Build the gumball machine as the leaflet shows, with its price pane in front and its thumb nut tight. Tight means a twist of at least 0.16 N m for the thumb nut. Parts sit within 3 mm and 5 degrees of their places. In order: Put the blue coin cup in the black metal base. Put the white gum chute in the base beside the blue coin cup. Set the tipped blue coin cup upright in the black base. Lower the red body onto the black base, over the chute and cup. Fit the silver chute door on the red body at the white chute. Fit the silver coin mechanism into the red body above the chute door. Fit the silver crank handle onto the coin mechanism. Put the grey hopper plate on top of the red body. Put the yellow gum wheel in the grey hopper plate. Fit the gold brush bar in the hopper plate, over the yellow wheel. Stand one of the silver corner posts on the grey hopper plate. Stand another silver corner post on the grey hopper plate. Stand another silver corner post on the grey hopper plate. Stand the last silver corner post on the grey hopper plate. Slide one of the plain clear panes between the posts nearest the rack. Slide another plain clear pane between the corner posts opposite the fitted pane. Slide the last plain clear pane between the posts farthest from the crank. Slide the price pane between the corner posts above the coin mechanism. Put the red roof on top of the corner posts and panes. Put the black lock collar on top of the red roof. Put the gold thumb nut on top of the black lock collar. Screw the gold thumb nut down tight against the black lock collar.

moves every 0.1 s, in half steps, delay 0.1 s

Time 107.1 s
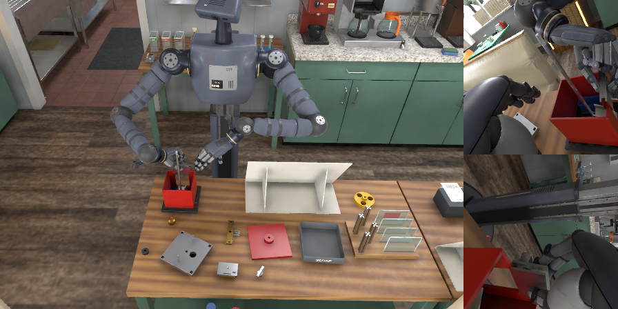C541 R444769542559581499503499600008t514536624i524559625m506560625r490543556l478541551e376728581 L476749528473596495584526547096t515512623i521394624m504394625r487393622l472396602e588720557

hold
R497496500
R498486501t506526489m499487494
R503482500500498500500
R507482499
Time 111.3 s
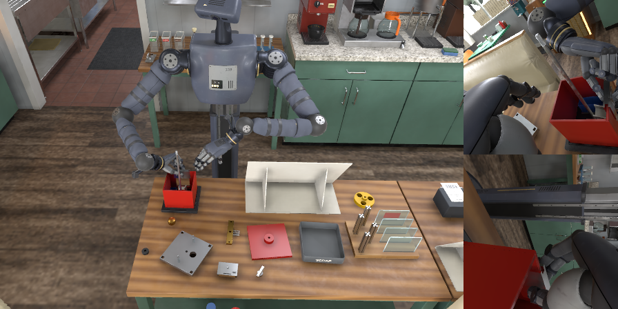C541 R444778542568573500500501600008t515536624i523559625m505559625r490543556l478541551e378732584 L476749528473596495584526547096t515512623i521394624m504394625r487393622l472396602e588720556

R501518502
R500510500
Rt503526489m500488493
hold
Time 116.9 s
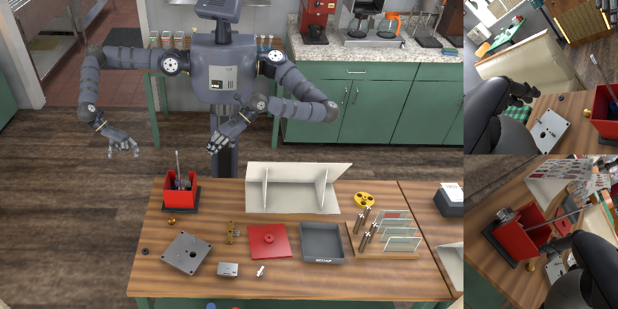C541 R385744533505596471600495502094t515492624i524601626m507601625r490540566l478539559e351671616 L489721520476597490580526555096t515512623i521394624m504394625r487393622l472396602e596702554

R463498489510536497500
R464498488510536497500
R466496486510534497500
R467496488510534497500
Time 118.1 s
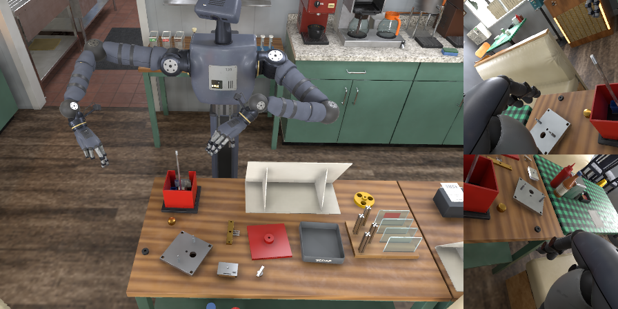C541 R361743525499600496569498428094t515492624i524601626m507601625r490540566l478539559e352667615 L489721520476597490580526555096t515512623i521394624m504394625r487393622l472396602e596702554

R480500491506524498500
R488498494504514499500
hold
hold
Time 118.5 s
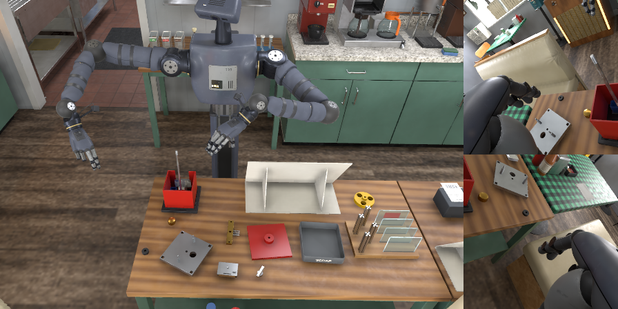C541 R357742523500600500557500418094t515492624i524601626m507601625r490540566l478539559e352667614 L489721520476597490580526555096t515512623i521394624m504394625r487393622l472396602e596702554

R500500500498500501500
R500500500
hold
hold
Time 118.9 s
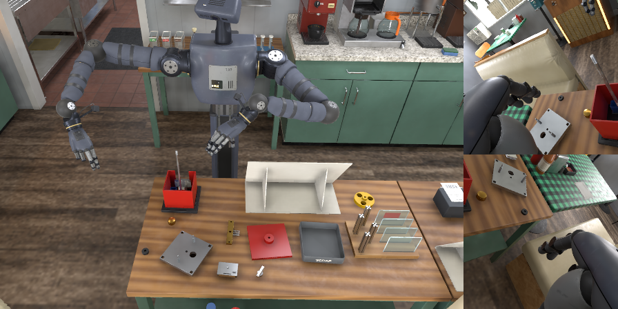C541 R357742523500600500557500418094t515492624i524601626m507601625r490540566l478539559e352667615 L489721520476597490580526555096t515512623i521394624m504394625r487393622l472396602e596702554

B500500503
B501500510
B503500520
R503500497 B505500531
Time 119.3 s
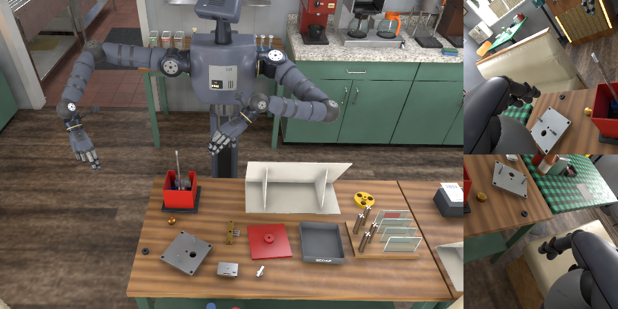C541 R360742519500600500560500420094t515492624i524601626m507601625r490540566l478539559e352667610 L493721520476597490578526557096t515512623i521394624m504394625r487393622l472396602e599702557

L505500496 B507500542
B508500551
R503498497 L504500499 B509500558
B510501565
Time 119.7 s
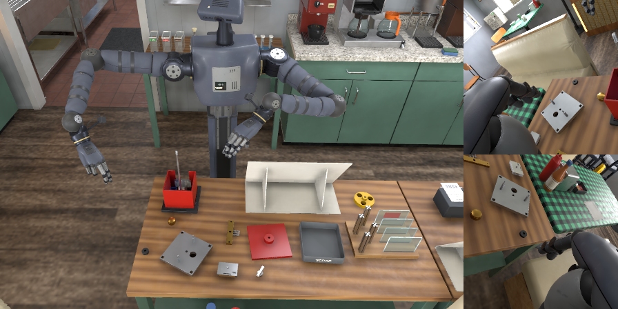C541 R379742497500600500571500430094t515492624i524601626m507601625r490540566l478539559e358667586 L510721518478597486569525568096t515512623i521394624m504394625r487393622l472396602e609702571

B511501571
R503500500 B512501574
L503500500500498500500 B512501577
B512501579
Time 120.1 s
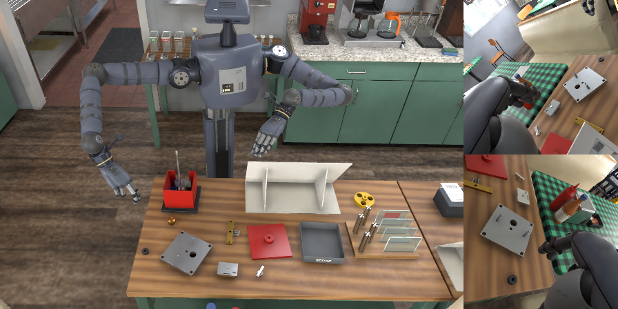C541 R413742471500600500585500447094t515492624i524601626m507601625r490540566l478539559e372667553 L536721520482597482551525582096t515512623i521394624m504394625r487393622l472396602e621702594

B512501578
R501498502 B512501576
B512501574
B511501569
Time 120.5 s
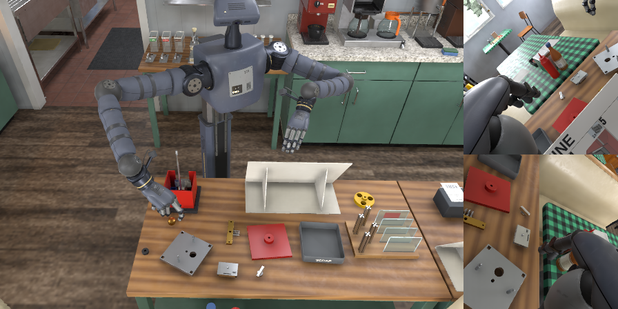C541 R454742452500600500595500468094t515492624i524601626m507601625r490540566l478539559e395668522 L562721529487597478531526592096t515512623i521394624m504394625r487393622l472396602e627702621

B510501562
L498500501 B509501555
R496500501 B507501546
L497500500 B505500537
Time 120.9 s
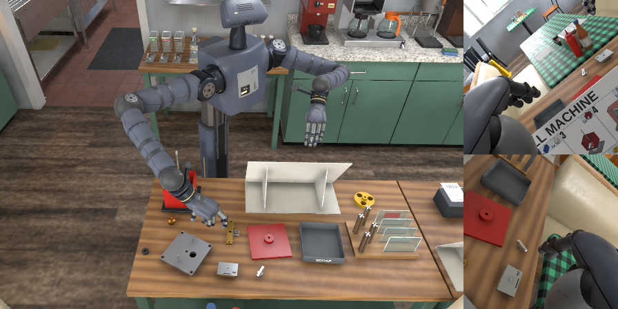C541 R487743445500600500599500485094t515492624i524601626m507601625r490540566l478539559e416668504 L580721540491597476514526596096t515512623i521394624m504394625r487393622l472396602e628702641

B504500527
R496498501 B503500517
L496498498499502498500 B502500507
R497500500
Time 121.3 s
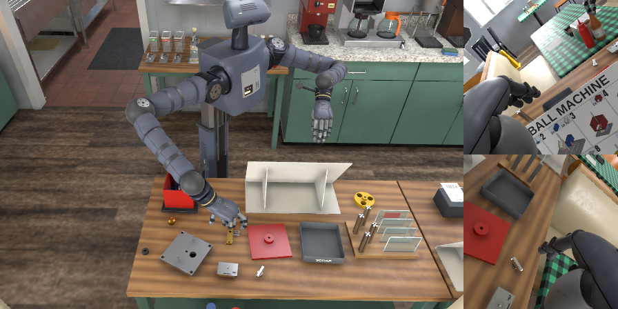C541 R497742444500600500600500491094t515492624i524601626m507601625r490540566l478539559e424667499 L585721543492596475509526596096t515512623i521394624m504394625r487393622l472396602e627702647

L497500500500500500500
hold
L501500502
hold
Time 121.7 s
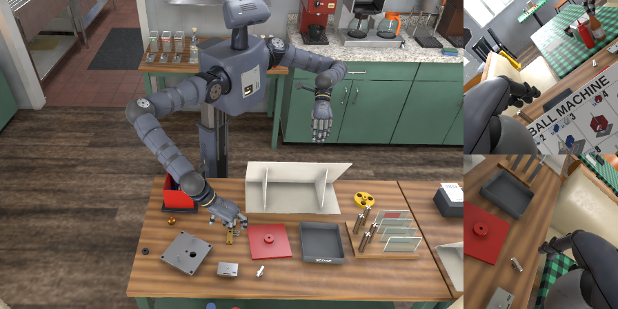C541 R497742444500600500600500491094t515492624i524601626m507601625r490540566l478539559e424667499 L584721543492596475509526596096t515512623i521394624m504394625r487393622l472396602e627702647

hold
hold
hold
R501514494
R502530486
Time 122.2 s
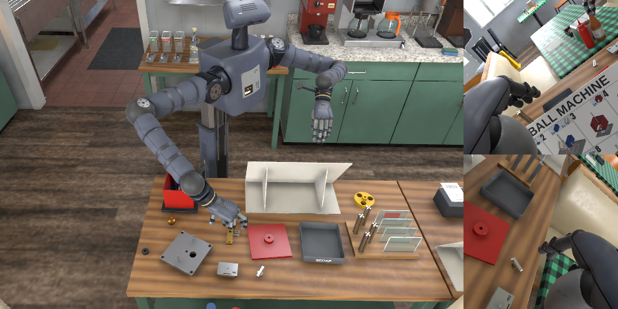C541 R497743443500600500600500491094t515492624i524601626m507601625r490540566l478539559e424669498 L585721543492596475509526596096t515512623i521394624m504394625r487393622l472396602e627702647

R501550476
R499562467
R496572470
R499574473
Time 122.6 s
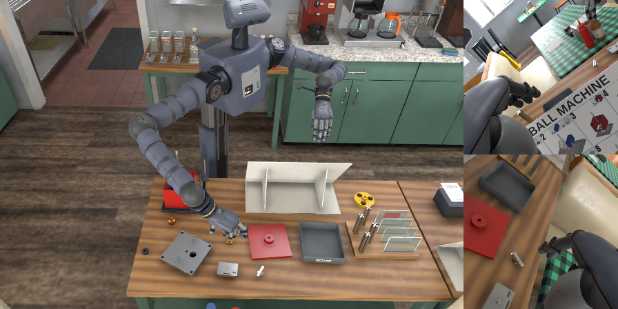C541 R497754438500600500600500491094t515492624i524601626m507601625r490540566l478539559e425694498 L585721543492596475509526596096t515512623i521394624m504394625r487393622l472396602e627702647

R502576480
R503576485
R504576489
R504576492500500500500
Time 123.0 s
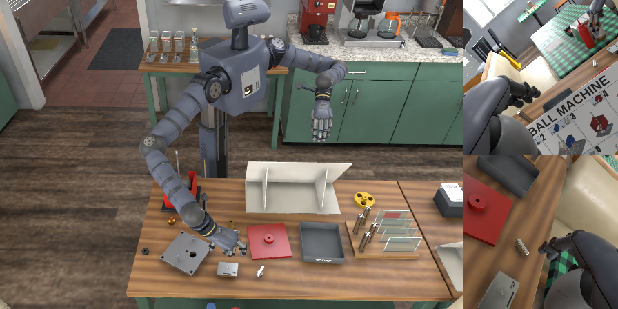C541 R497771434500600500600500491094t515492624i524601626m507601625r490540566l478539559e432709498 L585721543492596475509526596096t515512623i521394624m504394625r487393622l472396602e627702647

R502578493
R501576494
R500560497
R500542500
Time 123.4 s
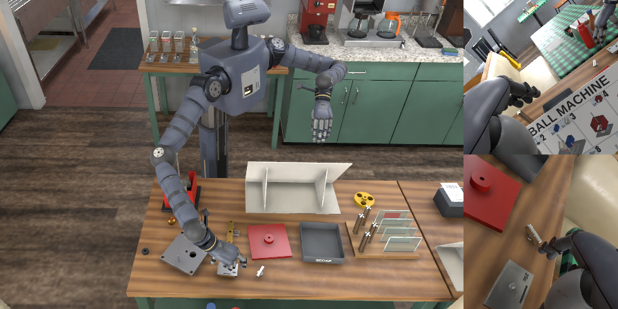C541 R497788432500600501600500491094t515492624i524601626m507601625r490540566l478539559e440719498 L585721543492596475509526596096t515512623i521394624m504394625r487393622l472396602e627702647

R498520501
R498506501
hold
hold
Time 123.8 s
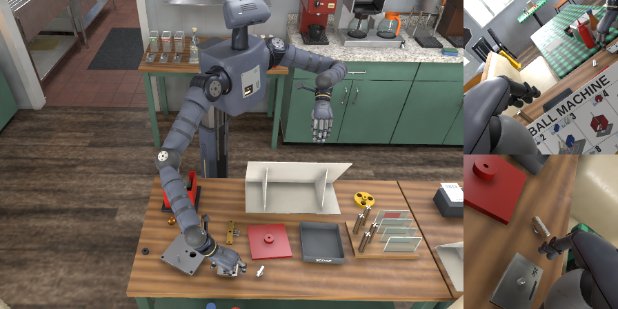C541 R497792432500600500600500491094t515492624i524601626m507601625r490540566l478539559e441721499 L585721543492596475509526596096t515512623i521394624m504394625r487393622l472396602e627702647

R500504500
R502510499t500502500i500498500m500499500
R503518500t500506501i500499500m500497500
R501524502t500502500
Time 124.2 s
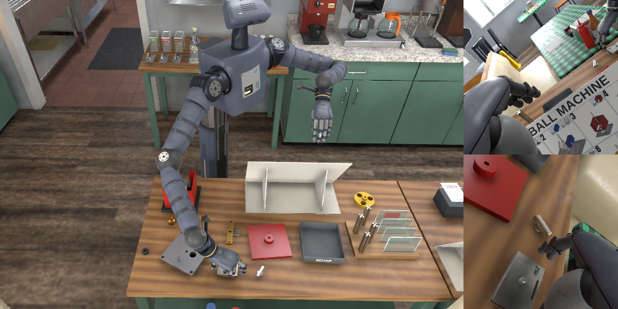C541 R497795432500600500600500491090t515495625i524599626m507600625r490540566l478539559e442722499 L585721543492596475509526596096t515512623i521394624m504394625r487393622l472396602e627702647

R500522500t500504501i500499500
R503514500t500513501i500493501m500493500r500500498l500500498
R501506502t500501500i500501500m500499500r500500501l501500500
Rt500509501i500497501m500494500r500500499l501500499
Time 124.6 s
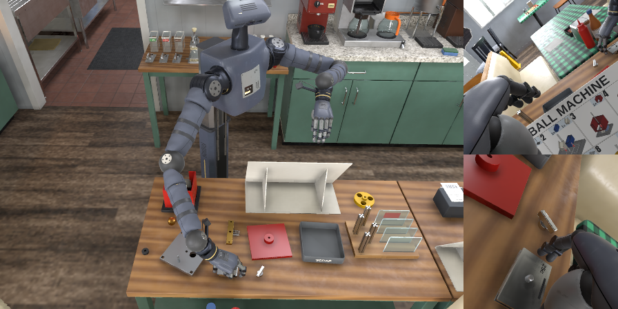C541 R498798432500600500600500491077t515503626i524596627m507594625r490540565l479539558e444724499 L585721543492596475509526596096t515512623i521394624m504394625r487393622l472396602e627702647

Rt500493499i500501499m500503500r500500501l500500501
Rt500495499i500499499l500500501
hold
R500500497
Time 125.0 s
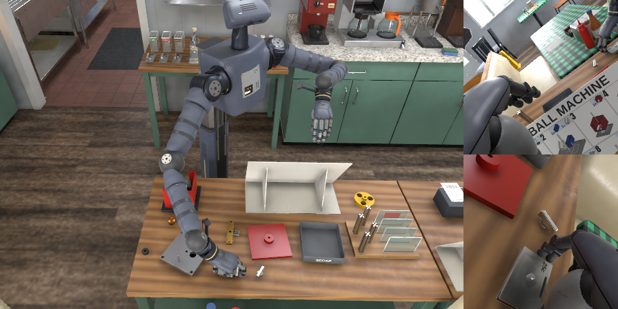C541 R498798433500600500600500491084t515498625i524597626m507597625r490540566l479539559e444724499 L585721543492596475509526596096t515512623i521394624m504394625r487393622l472396602e627702647

R499502496t500502500i500497500m500496500
Rt500503500i500495500m500495500
Rt500503500
Rt500503500i500496500m500495500
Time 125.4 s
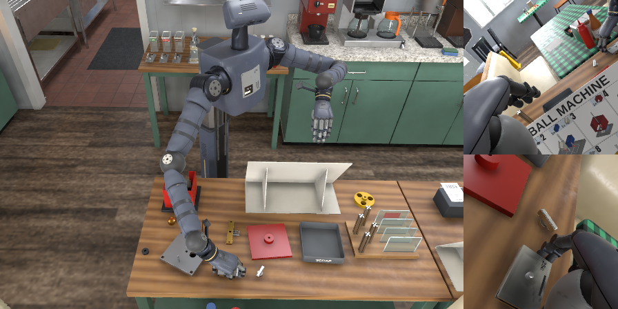C541 R497799432500600500600500491078t515500625i524593626m507593625r490540566l479539560e445724499 L585721543492596475509526596096t515512623i521394624m504394625r487393622l472396602e627702647

Rt500503500i500496500m500495500
Ri500496500m500495500
Rt500502500i500496500m500501500
Rt500498500i500495500
Rt500504500i500498500m500497500
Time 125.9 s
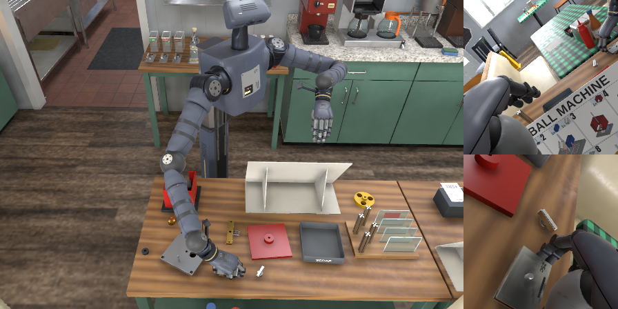C541 R498799432500600500600500491073t515502625i524588625m507590625r490540566l479539560e445724499 L585721543492596475509526596096t515512623i521394624m504394625r487393622l472396602e627702647

Rt500516500i500493500m500490499r500500498l500500498
Rt501528498i499489500m499485498r500500497
Rt501530498i499486500m499486498l501500497
Rt502530497i499484499m499484497r500500497
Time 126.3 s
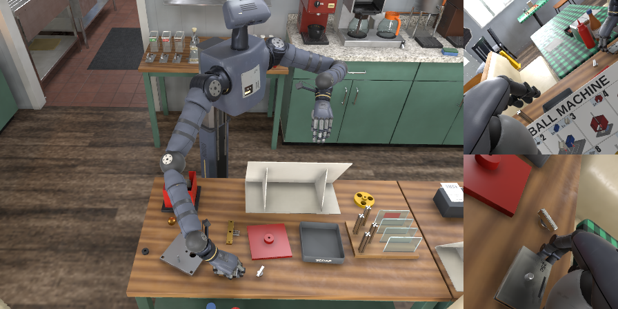C541 R497799432500600500600500491068t515505625i524587626m506587625r490540563l479539557e445724499 L585721543492596475509526596096t515512623i521394624m504394625r487393622l472396602e627702647

Rr500500497l501501497
hold
Rr500500497l500500498
Rm500485498l500500498
R500496500
R501480502t501530497r500501497l500501498
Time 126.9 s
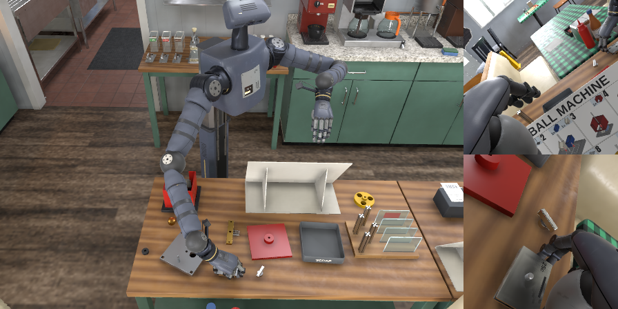C541 R497799432500600500600500491067t515505625i524587625m506586625r490540559l479540554e445724499 L585721543492596475509526596096t515512623i521394624m504394625r487393622l472396602e627702647

R501462502e473476496
R500442503497500500500
R499430506496498501500r500501499l500501499
R503422513492494499500
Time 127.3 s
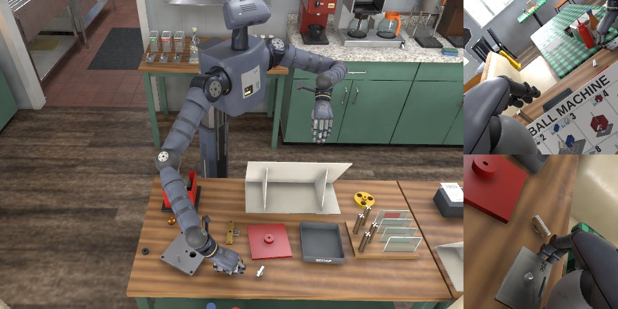C541 R498789432500600499600500491067t515505625i524587625m506586625r490541557l479541552e437717498 L585721543492596475509526596096t515512623i521394624m504394625r487393622l472396602e627702647

R508420519487492500500
R511424527486492501500r499501499
R513428533487492500500
R514430540487492500500
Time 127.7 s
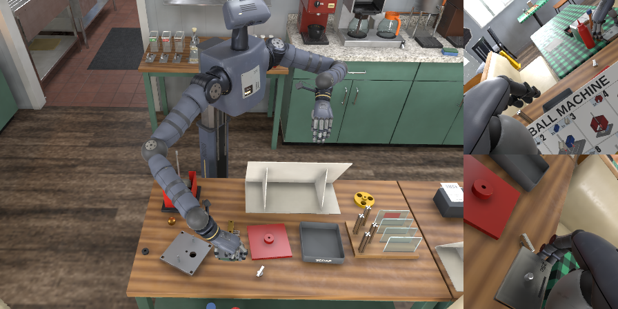C541 R499773437500599489600500497067t515505625i524587625m506586625r490542556l478542551e426703499 L585721543492596475509526596096t515512623i521394624m504394625r487393622l472396602e627703647

R515434542487492500500e472388494
R516448539492492499500e496368485
R512464531494494499500
R504480515e512428493
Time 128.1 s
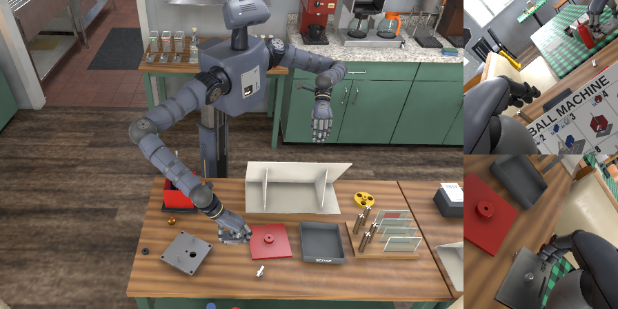C541 R503760445500598480600500503067t515505625i524587625m506586625r490542556l478542551e424677497 L584721543492596475509526596096t515512623i521394624m504394625r487393622l472396602e627703647

R498496504
hold
hold
hold
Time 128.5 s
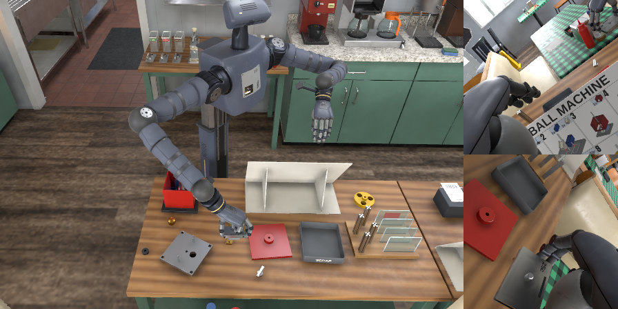C541 R503759446501598480600500503067t515505625i524587625m506586625r490542556l478542551e425674496 L584721543492596475509526596096t515512623i521394624m504394625r487393622l472396602e627702647

hold
R501496502
hold
hold
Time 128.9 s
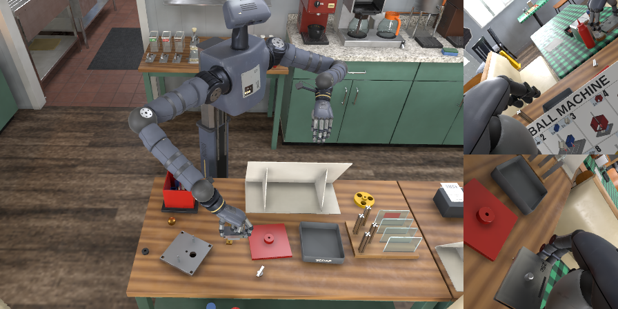C541 R503759446501598480600500503067t515505625i524587625m506586625r490542556l478542551e425674497 L585721543492596475509526596096t515512623i521394624m504394625r487393622l472396602e627702647

hold
B499500498
B497500490
B495500479
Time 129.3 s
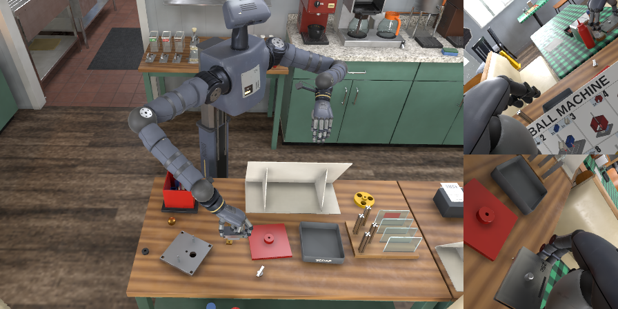C541 R502759446501598480600500503067t515505625i524587625m506586625r490542556l478542551e423674498 L584721543492596475510526596096t515512623i521394624m504394625r487393622l472396602e627702646

L496498501 B492500469
R496498501 B488500459
R496498501 B486501450
L497498503 B484501441
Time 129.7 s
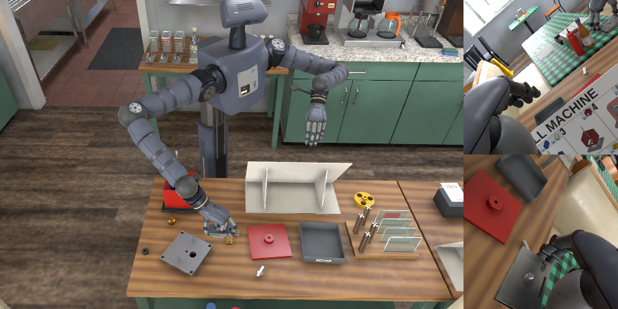C541 R481759449498598480600500492067t515505625i524587625m506586625r490542556l478542551e406674511 L573721537489596476520526595096t515512623i521394624m504394625r487393622l472396602e626702634

R497498503 B482501436
L498500501 B480501431
B479501426
B478502423
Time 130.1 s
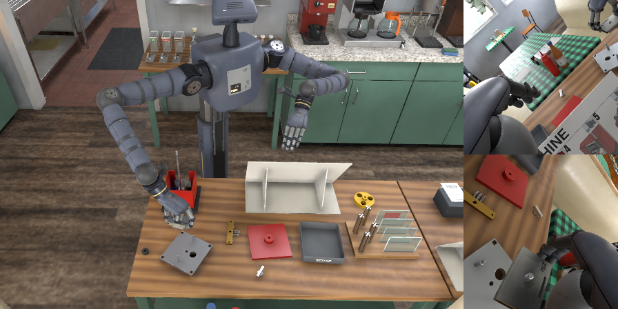C541 R442759462494598481596500472067t515505625i524587625m506586625r490542556l478542551e380673539 L549721529485596479539526589096t515512623i521394624m504394625r487393622l472396602e621702612

L498498501 B478502421
B478502423
R501496502 B479502425
B479502428
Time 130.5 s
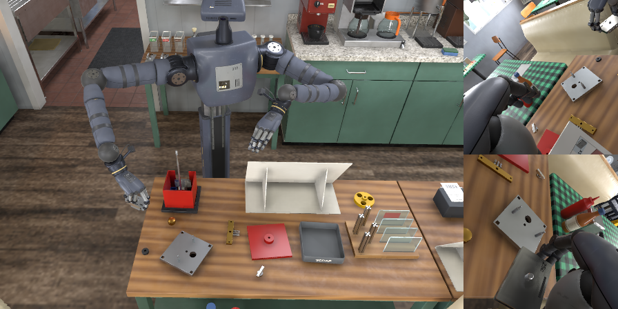C541 R399759487490598483587500450067t515505625i524587625m506586625r490542556l478542551e358673576 L520721527480596483559526577096t515512623i521394624m504394625r487393622l472396602e610702590

B481501433
B483501440
B484501445
R503498497 L504502499 B486501453
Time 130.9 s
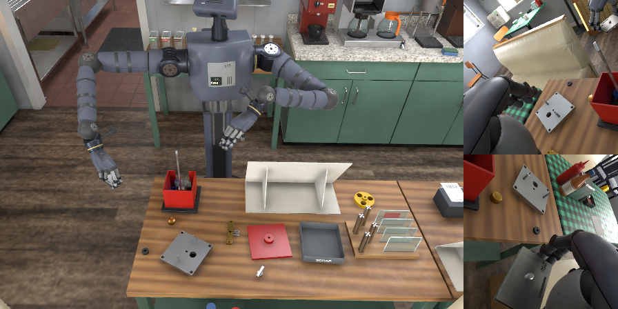C541 R370759516487598485575500434067t515505625i524587625m506586625r490542556l478542551e348673610 L496721530477596487573526563096t515512623i521394624m504394625r487393622l472396602e597702575

B490501463
B493501473
R505500496 B495500483
L505500496
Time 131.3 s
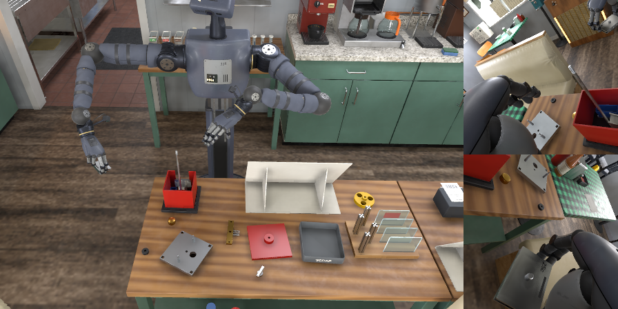C541 R357759533485598486567500426067t515505625i524587625m506586625r490542556l478542551e345674625 L484721534476596489579526555096t515512623i521394624m504394625r487393622l472396602e590702569

R503498497 L504500499
hold
hold
hold
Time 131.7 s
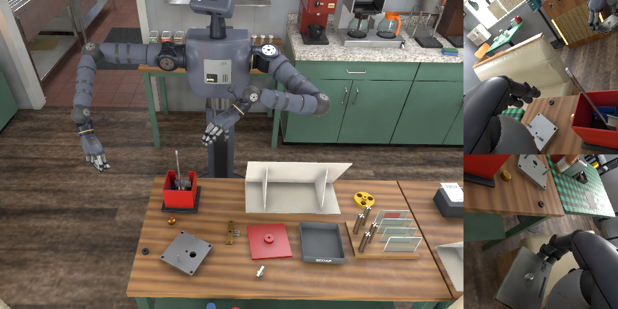C541 R357759533485598486567500426067t515505625i524587625m506586625r490542556l478542551e345674625 L484721534476596490579526555096t515512623i521394624m504394625r487393622l472396602e591702569

R515496506494496502500 L498504501
R527496512487494506500 L499510498
R538492518482490509500 L497514497500502500500
R548492525478488510500 L497518497
